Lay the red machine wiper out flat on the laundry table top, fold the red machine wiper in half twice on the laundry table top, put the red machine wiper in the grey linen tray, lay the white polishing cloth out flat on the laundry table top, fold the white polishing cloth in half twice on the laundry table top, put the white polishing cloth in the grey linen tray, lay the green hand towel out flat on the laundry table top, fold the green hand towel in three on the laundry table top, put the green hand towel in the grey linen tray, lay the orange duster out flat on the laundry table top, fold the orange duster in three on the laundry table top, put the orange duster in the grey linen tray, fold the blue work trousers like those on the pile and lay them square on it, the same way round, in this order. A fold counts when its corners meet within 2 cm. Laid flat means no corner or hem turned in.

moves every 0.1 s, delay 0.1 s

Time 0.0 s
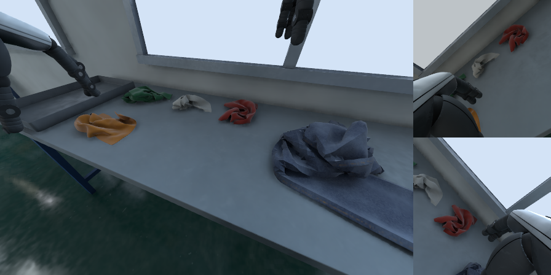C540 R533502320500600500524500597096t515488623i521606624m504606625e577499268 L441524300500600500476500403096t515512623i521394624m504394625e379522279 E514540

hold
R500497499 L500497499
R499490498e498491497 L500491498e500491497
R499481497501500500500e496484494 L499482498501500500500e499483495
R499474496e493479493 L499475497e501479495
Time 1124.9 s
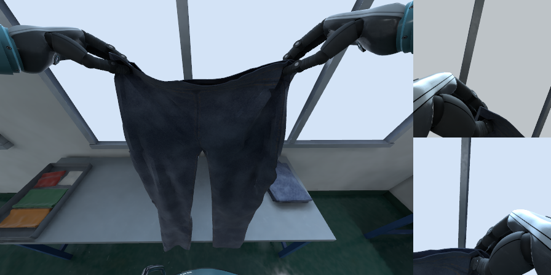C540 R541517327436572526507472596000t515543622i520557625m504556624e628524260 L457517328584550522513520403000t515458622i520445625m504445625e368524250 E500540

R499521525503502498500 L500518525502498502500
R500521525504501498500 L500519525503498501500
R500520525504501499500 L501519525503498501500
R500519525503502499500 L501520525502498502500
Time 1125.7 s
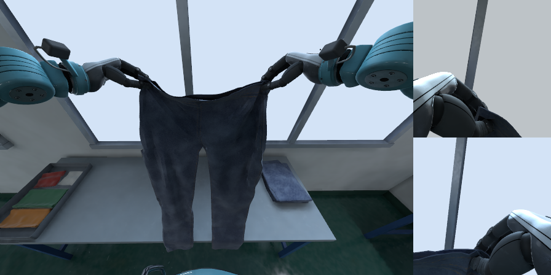C540 R541536351442573535509463592000t515543622i520557625m504556624e624530270 L458535351580552529516527405000t515458622i520445625m504445625e373525263 E500540

R500524523e495508510 L500525522502498502500e506510516
R500527523502501500500e494511511 L499527522502498501500e506514516
R501525523502501500500 L499525523502499501500e507514516
R501526522502502499500 L499526522502499501500e507517515
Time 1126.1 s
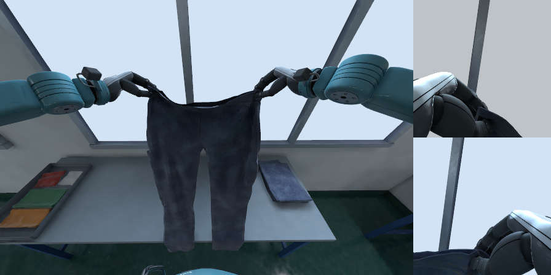C540 R541546360443573537510461592000t515543622i520557625m504555624e622533274 L458545360579553531518529406000t515458622i520445625m504445625e375529269 E500540

R501526523 L500527522502498501500e508519516
R500524523502501500500 L499525523502498501500e509519516
R500526523502501500500 L499525523502498501500e510518516
R501528524 L499525522502498502500
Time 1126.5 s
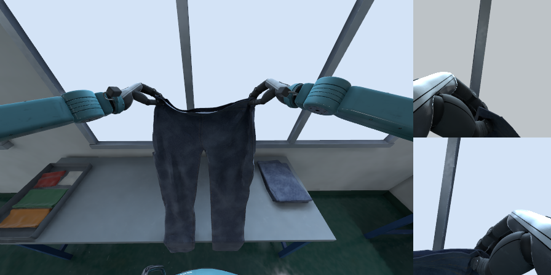C540 R541556370444573540511459591000t515543622i521557625m504555624e619538279 L457556370577554534519532407000t515458622i520445625m504445625e379536275 E500540

R501525524502501499500 L500524523
R501526523 L499526523502499501500
R500525522502501500500 L499525523502498501500
R500525523502501500500 L499526522502498501500
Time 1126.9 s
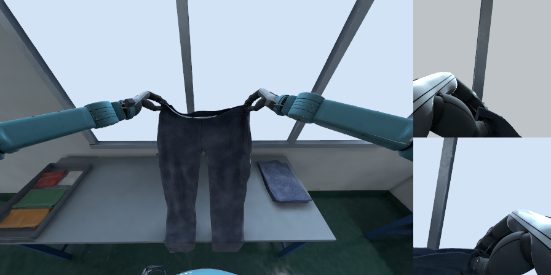C540 R541570381445573542512457590000t515543622i521557625m504555624e613546285 L457569381575554537520535408000t515458622i520445625m504445625e385546283 E500540

R500524523502501499500 L500526522502498502500
R500524523 L499526523502498502500
R500525524502500500500 L500525523502498501500
R500525524502500500500 L499525523502498501500
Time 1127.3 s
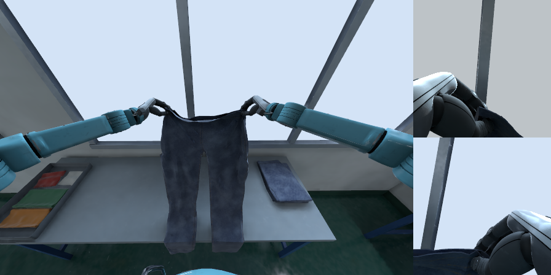C540 R541579390446572544512456589000t515543622i521557625m504555624e607551289 L457579390574555539521537410000t515458622i520445625m504445625e391553287 E500540

R501525523502501499500 L500525523502498502500
R501523521 L500523522
R501515513 L500514514502499501500
hold
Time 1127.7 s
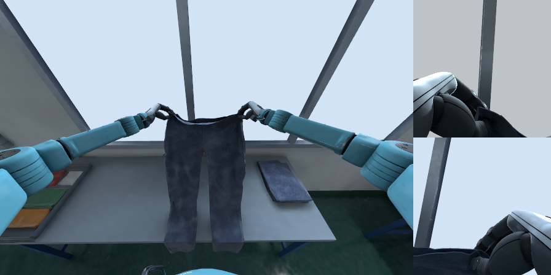C540 R541591401447572545512454588000t515543622i521557625m504555624e597557295 L457590400572555542522540411000t515458622i520445625m504445625e402561293 E500540

R500499499 L499499499
hold
hold
hold
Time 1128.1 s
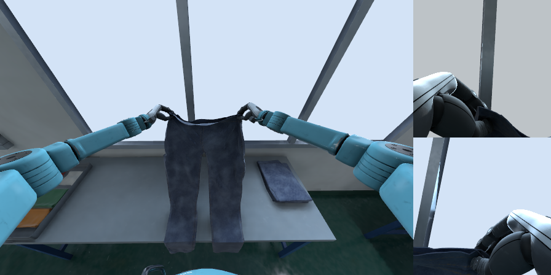C540 R541591401447572545512453588000t515543622i521557625m504555624e597558295 L457591401572555543522541411000t515458622i520445625m504445625e402562293 E500540

hold
hold
hold
hold
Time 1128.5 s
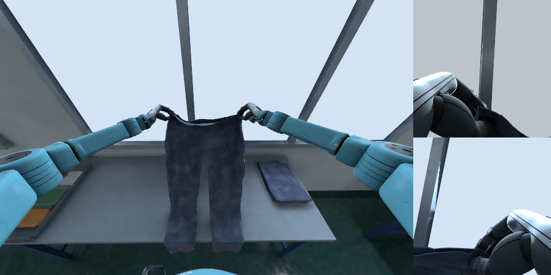C540 R541592401447572545512453588000t515543622i521557625m504555624e597558295 L457591401571555543522541411000t515458622i520445625m504445625e402562293 E500540

hold
hold
hold
hold
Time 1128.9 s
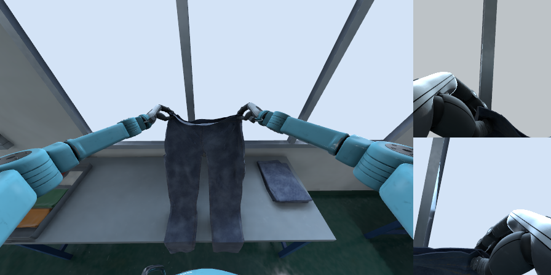C540 R541591401447572546512453588000t515543622i521557625m504555624e597558295 L457591401571555543522541411000t515458622i520445625m504445625e402562293 E500540

hold
hold
hold
hold
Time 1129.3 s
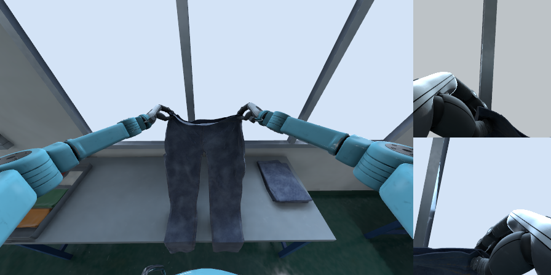C540 R541591401447572546512453588000t515543622i521557625m504555624e597558295 L457591401571555543522541411000t515458622i520445625m504445625e402562293 E500540

hold
hold
hold
hold
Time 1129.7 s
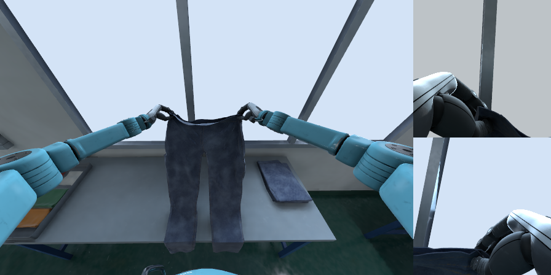C540 R541591401447572546512453588000t515543622i521557625m504555624e597558295 L457591401571555543522541411000t515458622i520445625m504445625e402562293 E500540

hold
hold
hold
hold
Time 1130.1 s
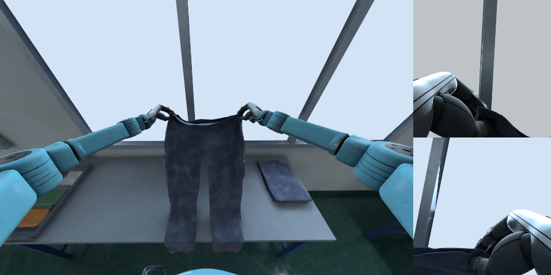C540 R541591401447572546512453588000t515543622i521557625m504555624e597558295 L457591401571555543522541411000t515458622i520445625m504445625e402562293 E500540

hold
hold
hold
hold
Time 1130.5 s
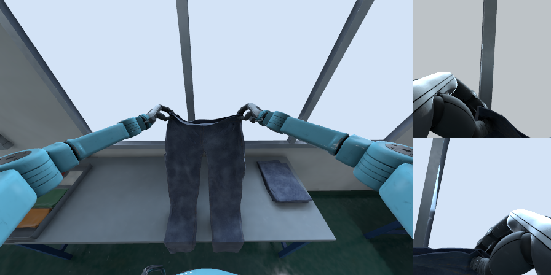C540 R541591401447572546512453588000t515543622i521557625m504555624e597558295 L457591401571555543522541411000t515458622i520445625m504445625e402562293 E500540

hold
hold
hold
hold
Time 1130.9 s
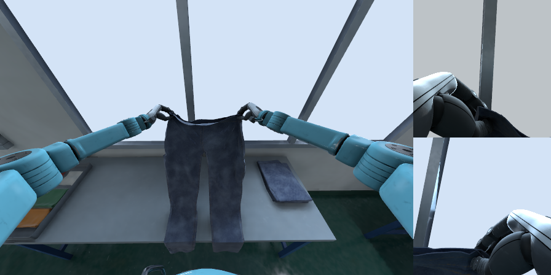C540 R541591401447572546512453588000t515543622i521557625m504555624e597558295 L457591401571555543522541411000t515458622i520445625m504445625e402562293 E500540

hold
hold
hold
hold
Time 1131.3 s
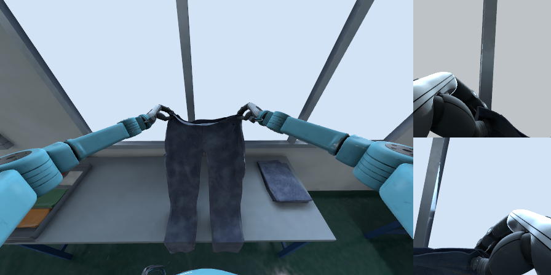C540 R541591401447572546512453588000t515543622i521557625m504555624e597558295 L457591401571555543522541411000t515458622i520445625m504445625e402562293 E500540

hold
hold
hold
hold
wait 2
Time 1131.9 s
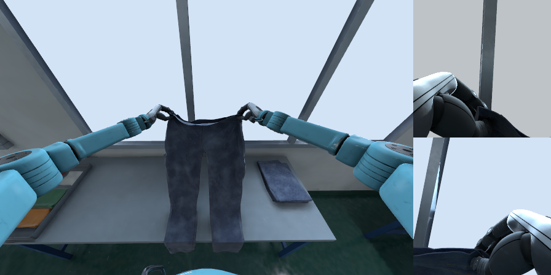C540 R541591401447572546512453588000t515543622i521557625m504555624e597558295 L457591401571555543522541411000t515458622i520445625m504445625e402562293 E500540

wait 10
L500499500
R500498500e502498501 Le498500501
hold
Re502500501 Le497501500
Re503501500 Le497500500
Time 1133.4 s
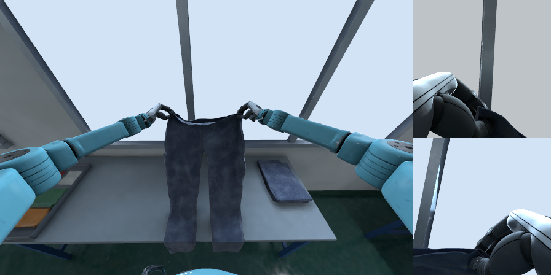C540 R541589401447572546512453588000t515543622i521557625m504555624e598556295 L457589401571555543522541411000t515458622i520445625m504445625e402561293 E500540

Re503502500 Le496501501
Re503502500 L500498499e496501501
Re503502500 Le496501501
Re503502500 Le496501501
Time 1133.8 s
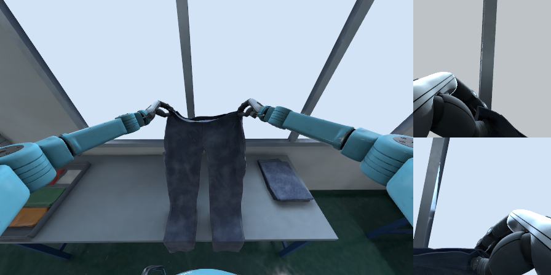C540 R541585401447572546512453588000t515543622i521557625m504555624e598553295 L457584401571555543522541411000t515458622i520445625m504445625e400557294 E500540

Re503502500 Le496501501
Re503502500 Le496501501
Re503503500 Le497502501
R501498499e502503500 Le497502501
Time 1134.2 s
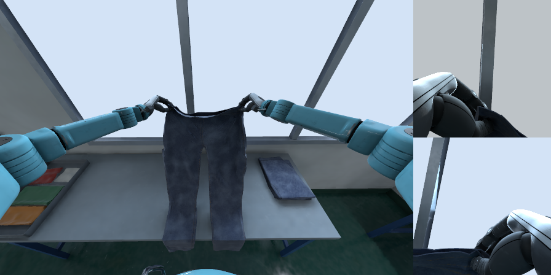C540 R541578401447572546512453588000t515543622i521557625m504555624e599547295 L457577401571555543522541411000t515458622i520445625m504445625e399551294 E500540

Re502503500 Le498501501
Re501503500 Le498501501
Re501503500 Le498501500
Re501504500 Le498501501
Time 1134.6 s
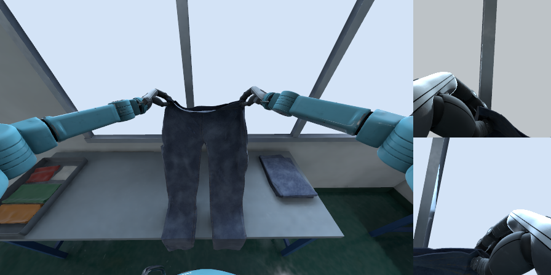C540 R541570401447572546512453588000t515543622i521557625m504555624e600541295 L457570401571555543522541411000t515458622i520445625m504445625e398545294 E500540

Re500503500 Le499500500
Re500503499 Le500500500
Re499503499 Le501500500
Re499504499 Le501500499
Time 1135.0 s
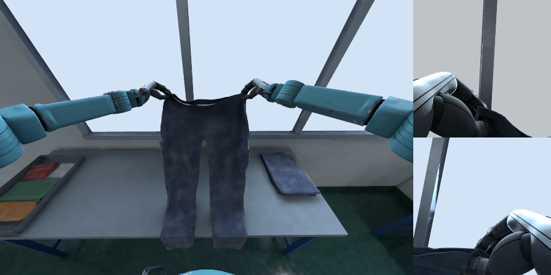C540 R541563401447572546512453588000t515543622i521557625m504555624e600535295 L457563401571555543522541411000t515458622i520445625m504445625e398538294 E500540

Re499504499 Le502500499
Re498504499 Le502500499
Re498504498 Le503500499
Re498504498 Le504500498
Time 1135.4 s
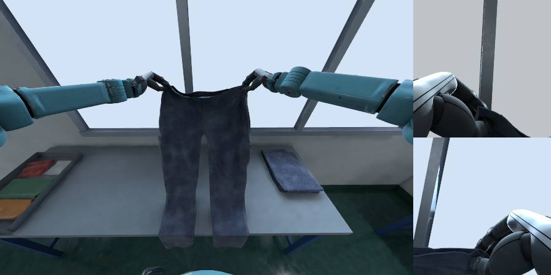C540 R541553400447572545512453588000t515543622i521557625m504555624e599527294 L457552400571555543522541411000t515458622i520445625m504445625e399528293 E500540

Re497505498 Le505500498
Re497506498 Le505500498
Re497507498 Le506500498
Re497508498 Le507500497
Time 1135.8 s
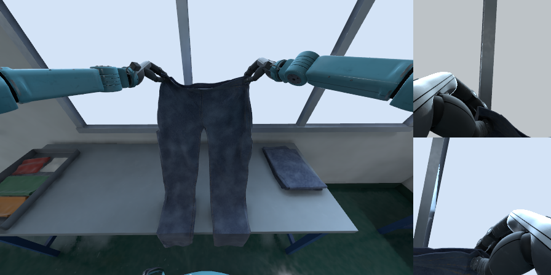C540 R541543400447572545512453588000t515543622i521557625m504555624e598520293 L457543400571555543522541411000t515458622i520445625m504445625e401519291 E500540

Re498510498 Le508500497
Re498512499 L499499500500500500500e508500497
Re498513499 Le508501497
Re498514500 Le509502497
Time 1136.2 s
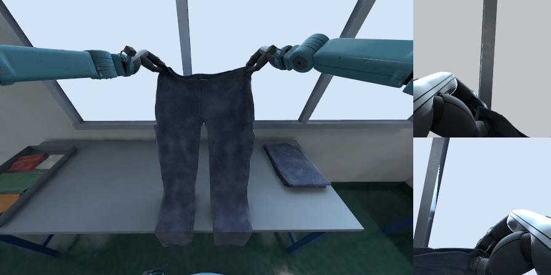C540 R541535399447572546512453588000t515543622i521557625m504555624e597515291 L457535399572555543522541411000t515458622i520445625m504445625e403511290 E500540

Re498514500 Le510502496
Re498515500 Le510503496
R500499500e498515501 Le510504496
Re498514501 Le510504497
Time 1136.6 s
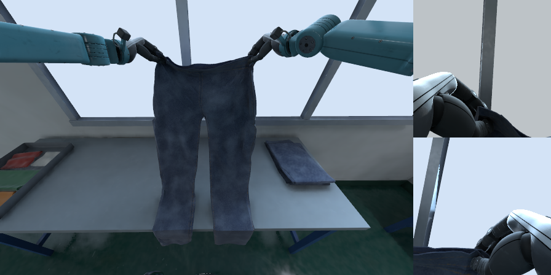C540 R541525398447572545512453588000t515543622i521557625m504555624e596513290 L457524398572555543522541411000t515458622i520445625m504445625e408502287 E500540

Re498512500 Le508504497
Re499510500 Le505506498
Re499509500 Le503507498
Re499508500 L500500500e502507499
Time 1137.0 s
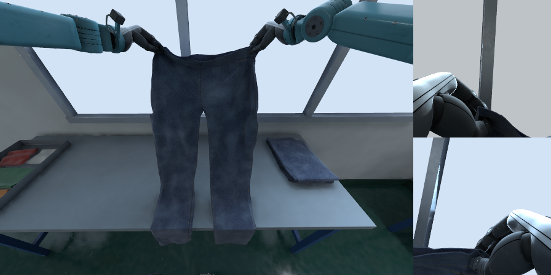C540 R541518397447572545512453588000t515543622i521557625m504555624e595510290 L457517396572555543522541411000t515458622i520445625m504445625e411498285 E500540

R500500499e499507500 Le501506499
Re499506500 Le501505499
hold
R501500500e499504500 Le500504499
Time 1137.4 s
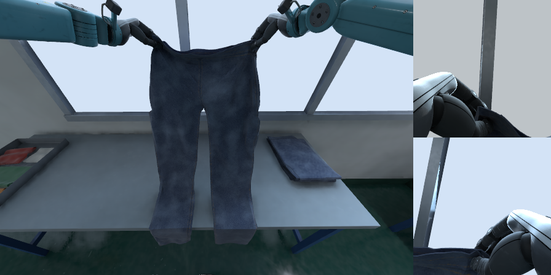C540 R541514396447572545512453588000t515543622i521557625m504555624e595509289 L457514396572555543522541411000t515458622i520445625m504445625e411496284 E500540

Re499503500
hold
hold
hold
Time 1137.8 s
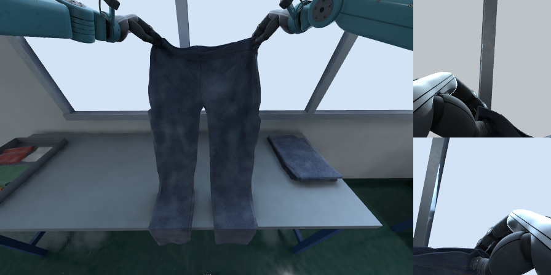C540 R541513395447572546512453588000t515543622i521557625m504555624e595508289 L457512395572555543522541411000t515458622i520445625m504445625e411496283 E500540

hold
hold
hold
hold
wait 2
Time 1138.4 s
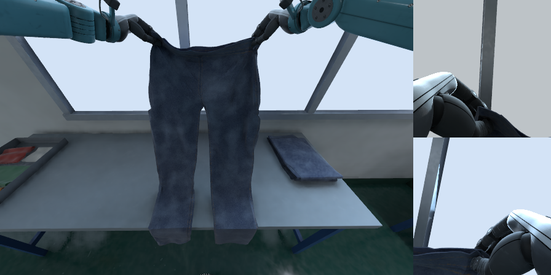C540 R541513395447572546512453588000t515543622i521557625m504555624e595508289 L457512395572555543522541411000t515458622i520445625m504445625e411496284 E500540

B503500500
B515500500
R500500501 B530500499
B538500499
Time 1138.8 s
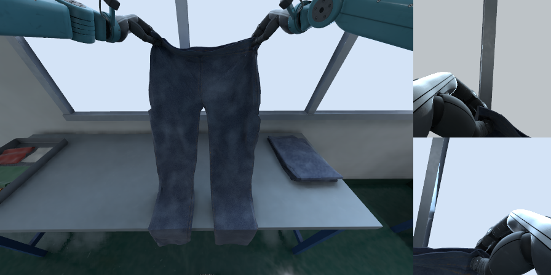C539 R541512396447571546512453587000t515543622i521557625m504555624e595508293 L457511395572555543522541412000t515458622i520445625m504445625e411496287 E500540

B535500499
B522500500
hold
hold
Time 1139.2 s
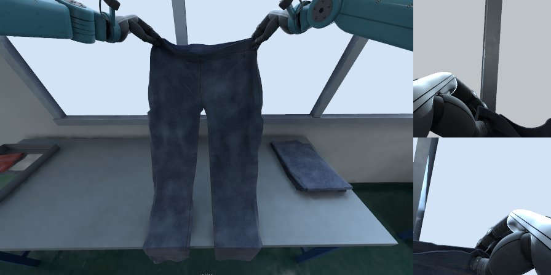C540 R541514395447572545512454588000t515543622i521557625m504555624e594508287 L457513395572555542522540411000t515458622i520445625m504445625e411496282 E500540

hold
hold
hold
hold
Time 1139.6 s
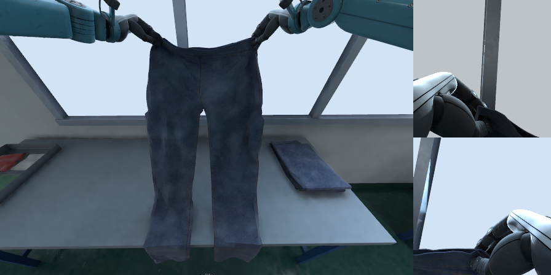C540 R541513395447572545512453588000t515543622i521557625m504555624e595508289 L457512395572555543522541411000t515458622i520445625m504445625e411496283 E500540

hold
R500499498
hold
hold
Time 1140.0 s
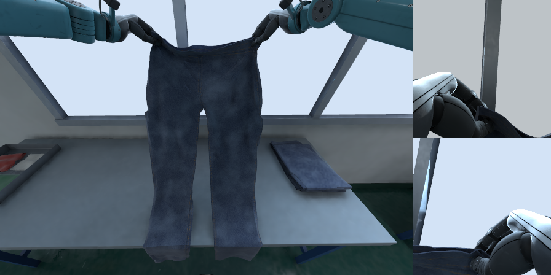C540 R541513396447572546512453588000t515543622i521557625m504555624e595508289 L457512395572555543522541411000t515458622i520445625m504445625e411496284 E500540

hold
hold
hold
hold
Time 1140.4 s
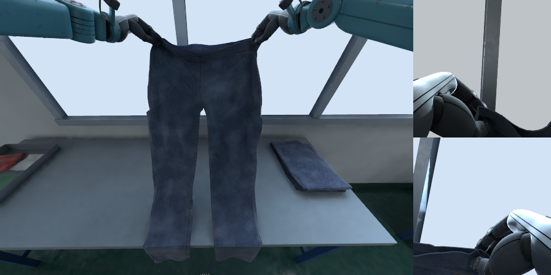C540 R541513395447572546512453588000t515543622i521557625m504555624e595508289 L457512395572555543522541411000t515458622i520445625m504445625e411496284 E500540

hold
hold
hold
hold
